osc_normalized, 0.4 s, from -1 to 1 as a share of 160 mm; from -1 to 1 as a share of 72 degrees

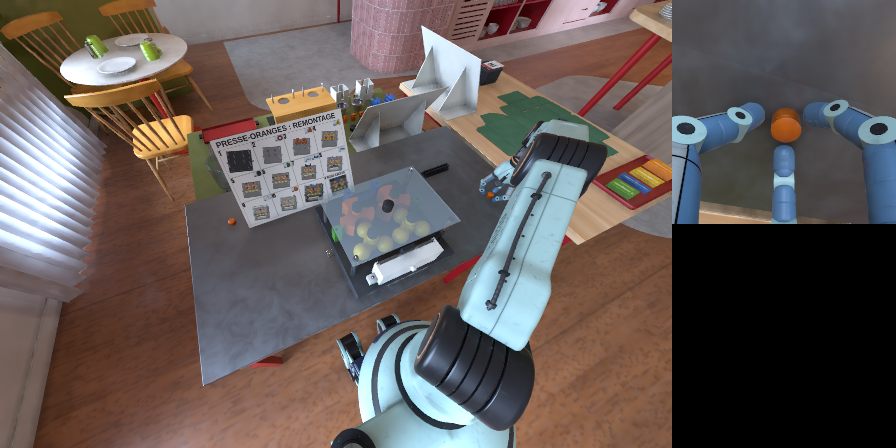R 324 -588 822, 0 0 -100, 97 -24 0, 35, tips 0 -25 147, 22 13 147, -22 13 147. Base. Camera 38 183 1489, 49 -21 -85, -38 -92 0

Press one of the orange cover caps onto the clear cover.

[-0.002, -0.006, -0.036, 0.000, 0.000, 0.000, 0.51, 0.000, 0.006, -0.001, 0.000, 0.000, 0.000, 0.000, 0.000, 0.000, 0.000, 0.000, 0.000]
